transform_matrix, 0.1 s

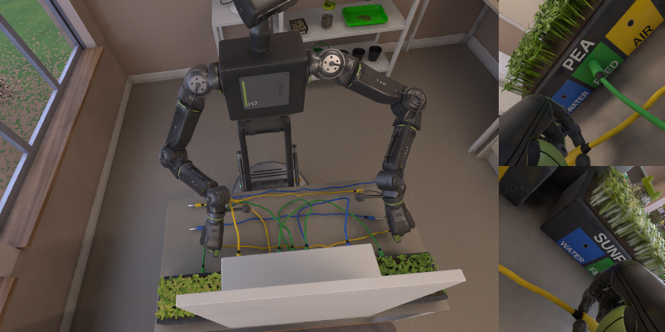R 500 -242 31, 1 -24 -97, 99 -13 4, 1, tips 18 34 106, 19 57 108, 7 44 64, -10 41 57, -22 41 52. L 512 403 28, 2 24 -97, -100 -4 -3, 0, tips 17 -35 106, 19 -57 108, 7 -43 63, -10 -41 57, -21 -40 52. Base. Camera 830 -43 1035, -56 -4 -83, 7 99 -10
right matrix: 0.138 0.990 0.005 0.500 0.962 -0.133 -0.240 -0.242 -0.237 0.038 -0.971 0.031; gripper: 0.001; thumb: 0.018 0.034 0.106; index: 0.019 0.057 0.108; middle: 0.007 0.044 0.064; ring: -0.010 0.041 0.057; little: -0.022 0.041 0.052
left matrix: 0.050 -0.999 0.018 0.512 -0.969 -0.044 0.242 0.403 -0.240 -0.029 -0.970 0.028; gripper: 0.000; thumb: 0.017 -0.035 0.106; index: 0.019 -0.057 0.108; middle: 0.007 -0.043 0.063; ring: -0.010 -0.041 0.057; little: -0.021 -0.040 0.052
base: 0.000 0.000 0.000

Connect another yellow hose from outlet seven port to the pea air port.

right matrix: 0.105 0.994 -0.002 0.493 0.961 -0.102 -0.259 -0.241 -0.257 0.026 -0.966 0.049; gripper: 0.000; thumb: 0.020 0.051 0.096; index: 0.022 0.039 0.096; middle: 0.007 0.045 0.063; little: -0.022 0.042 0.050
left matrix: 0.022 -1.000 0.014 0.503 -0.966 -0.018 0.256 0.402 -0.256 -0.019 -0.967 0.046; thumb: 0.020 -0.051 0.097; index: 0.022 -0.040 0.096; middle: 0.007 -0.045 0.063; ring: -0.011 -0.042 0.056; little: -0.021 -0.041 0.051
base: 0.000 0.000 -0.001
